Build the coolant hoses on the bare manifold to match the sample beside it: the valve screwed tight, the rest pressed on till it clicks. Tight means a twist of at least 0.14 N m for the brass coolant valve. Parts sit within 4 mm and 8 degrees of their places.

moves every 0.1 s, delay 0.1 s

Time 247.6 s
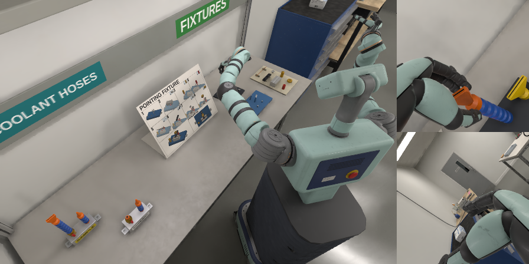C551 R681616506471483594595508530081t513490603i518589604m503590605e695690470 L540712530500600500569500428027t512480605i520440605m505441605e532669441

L501515498500493500500
L501516498500494500500
L500510498
Lt501501500
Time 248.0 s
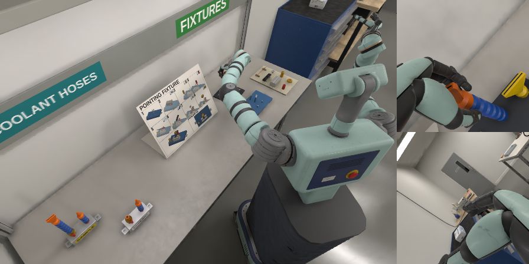C551 R681616506471483594595508530081t513490603i518589604m503590605e695690470 L540718530500600500576500435027t512480605i520440605m506441605e535672442

hold
hold
L500498498
hold
Lt500494500i500505500m500504500
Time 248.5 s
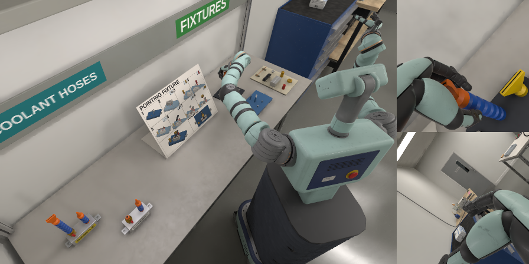C551 R681616506471483594595508530081t513490603i518589604m503590605e695690470 L541719530500600500576500435028t513481605i520441605m506441605e535673442

L501498497
Lt500494500i500505500m500504500
Lt500495500i500506500m500505500
L500498498t500497500i500506500
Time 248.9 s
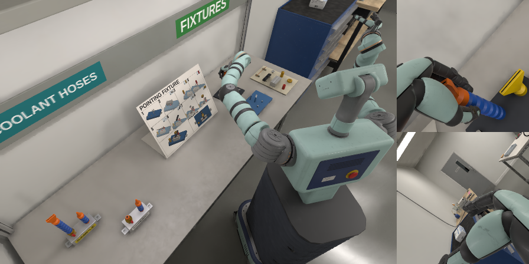C551 R681616506471483594595508530081t513490603i518589604m503590605e695690470 L541719530500600500576500435018t513476605i520445606m506445605e535672442

Lt500498499i500502499m499500500
Lt501490497i499503498m500502499
Lt501483494i499506497m500505497
Lt502480493i498509497m500508496
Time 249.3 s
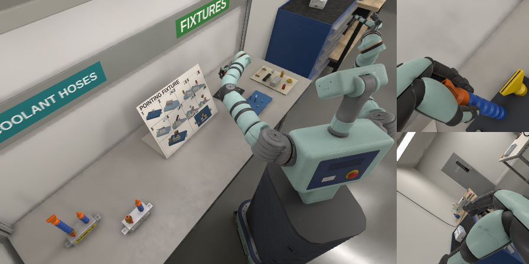C551 R681616506471483594595508530081t513490603i518589604m503590605e695690470 L541719530500600500576500435015t513475604i520447605m505446605e535672442

Li498510497
hold
hold
hold
Le504513501
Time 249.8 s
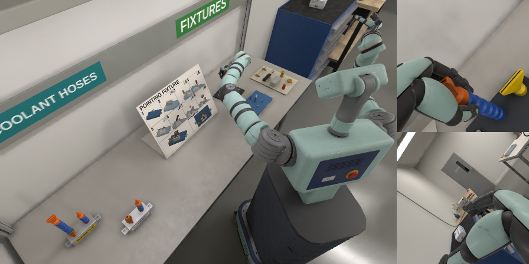C551 R681616506471483594595508530081t513490603i518589604m503590605e695690470 L541719530500600500576500435014t513474604i520447605m505446604e535672442

Le505522501
Le507522501
Le508521501
Le510520501
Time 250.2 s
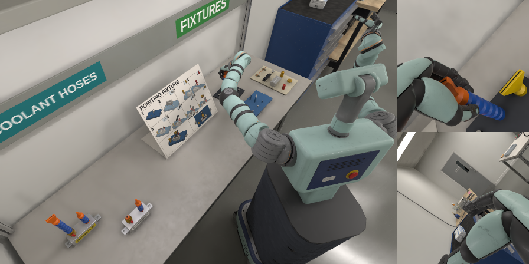C551 R681616506471483594595508530081t513490603i518589604m503590605e695690469 L541719530500600500576500435014t513473604i520447605m505446604e536679442

L500494498e509514502
L500483498
L500474494501500501500
L499465487503500501500
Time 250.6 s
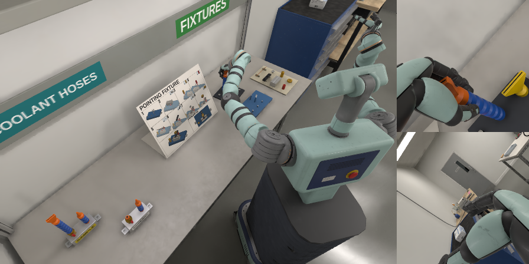C551 R681616506471483594595508530081t513490603i518589604m503590605e695690470 L541716530500600500576500435014t513473604i520447605m505446604e538684442

L497464478504500501500
L494470466505501502500
L492475458507502504500e462507477
L492481454508502504500e461504473
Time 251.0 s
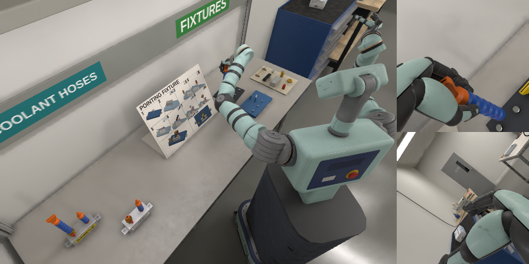C551 R681616506471483594595508530081t513490603i518589604m503590605e695690470 L540702521497600506575506434014t513473604i520447605m505446604e528685438

L493484452507502503500e464503471
L493485451507502503500
L493485452507502504500
L493485452507502504500
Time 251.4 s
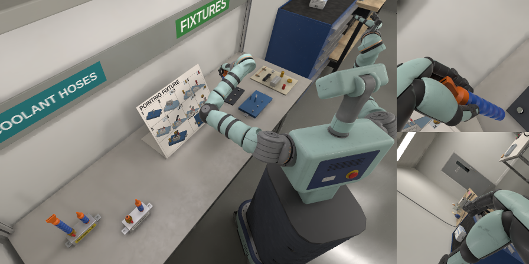C551 R681616506471483594595508530081t513490603i518589604m503590605e695690469 L536695501492598520572520434014t513473604i520447605m505446604e511686424

L493485452507502503500
L493485452507502503500
L493485453507502503500
L493486453506502503500e480485461
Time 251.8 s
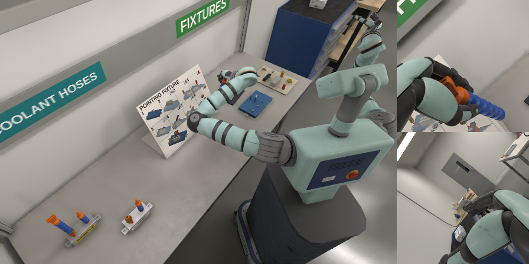C551 R681616506471483594595508530081t513490603i518589604m503590605e695690469 L533688481487593533568533435014t513473604i520447605m505446604e499682408

L494487459505501503500e484489465
L498491471504501503500e494505482
L500493480e512553512
L497495489501500500500e519564521
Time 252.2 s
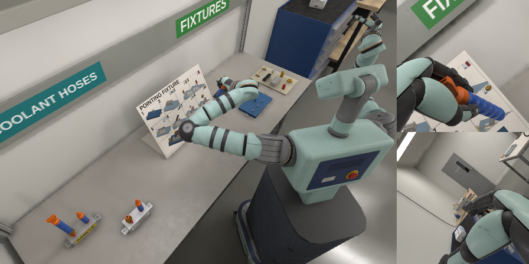C551 R681615505471483594595508530081t513490603i518589604m503590605e695690469 L531683464483589543564543436014t513473604i520447605m505446604e492679394

L496499497e512533510
Lt501483494i499510497e504508504
hold
hold
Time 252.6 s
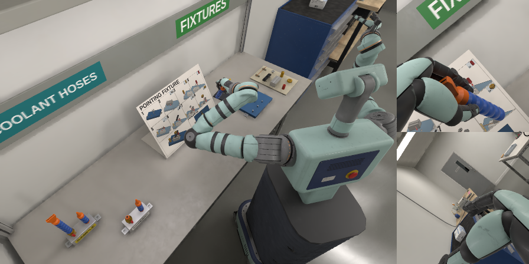C551 R681616506471483594595508530081t513490603i518589604m503590605e695690470 L529682461484588544564543437014t513474604i520447605m505446604e497696399

hold
hold
B499501501
B495506509
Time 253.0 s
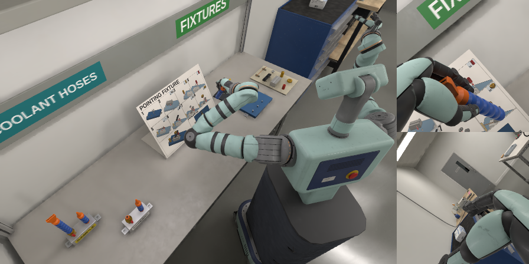C551 R681615506471483594595508530081t513490603i518589604m503590605e695690470 L529682461483588544564543437014t513474604i520447605m505446604e497695399

B487514523
B478523537
B471530549
B465536559
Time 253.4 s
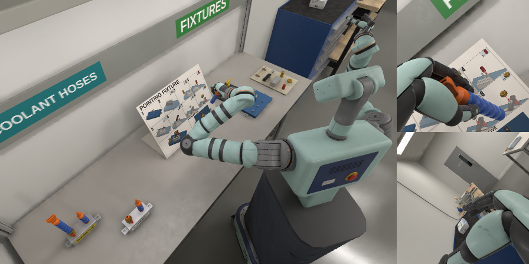C551 R669617504465483592593508536081t513490603i518589604m503590605e683690467 L520682449480589542568543441014t513474604i520447605m505446604e490695383

B460541567
B458543571
B457542571
B458541569
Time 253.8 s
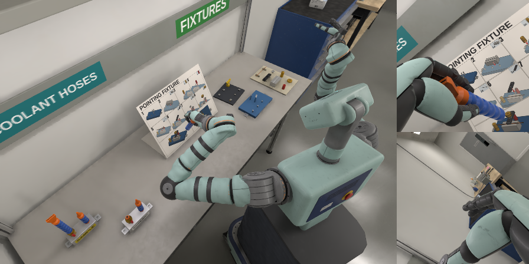C551 R626615487448483583584508554081t513490603i518589604m503590605e650690456 L492682404473588538579543456014t513474604i520447605m505446604e477695335

B462539564
B467534556
B474527545
B481520532
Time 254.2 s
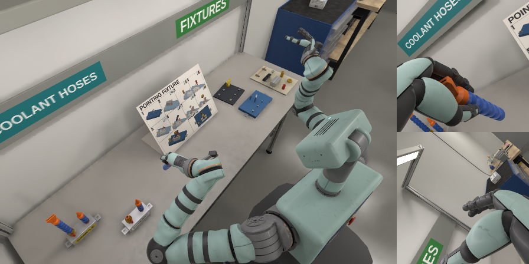C551 R590615463432483572572507569081t513490603i518589604m503590605e620690438 L475682356466588532586543472014t513474604i520447605m505446604e474695287

B489511518
hold
hold
hold
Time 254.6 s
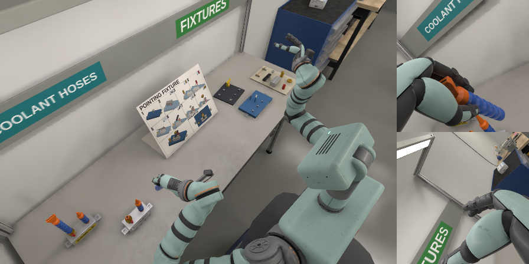C551 R580615454428483567567508574081t513490603i518589604m503590605e611691431 L471682340464588530587543478014t513474604i520447605m505446604e475695271

hold
hold
hold
L502498499
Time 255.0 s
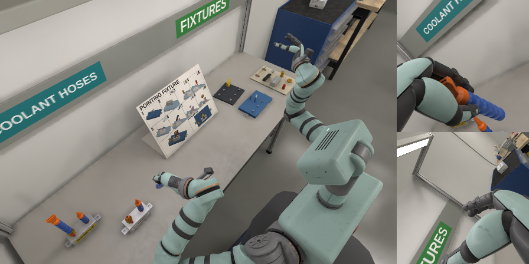C551 R580616456428483567567508574081t513490603i518589604m503590605e611690431 L472682341464588529587543478014t513474604i520447605m505446604e475695271

hold
hold
hold
L495493496499500498500e500499499
